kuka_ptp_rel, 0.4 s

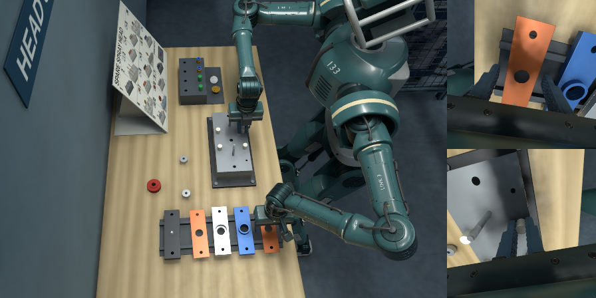R joints 86 8 -98 103 -96 82 0, 348 46 81, 0 0 -100, -99 -11 0, 14. L joints 64 96 -94 131 72 -66 -46, 263 385 27, 0 0 -100, 99 11 0, 66. Torso joints 441. Base. Camera 452 875 1179, -3 -56 -83, -100 -2 5

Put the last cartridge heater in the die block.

R: PTP_REL {A1 -0.04, A2 0.27, A3 0.09, A4 0.23, A5 -0.08, A6 -0.18, A7 -0.04}
R: GRIP(28.3)
L: PTP_REL {A1 -0.05, A2 -0.09, A3 -0.01, A4 0.07, A5 -0.14, A6 -0.06, A7 0.19}
L: GRIP(16.8)
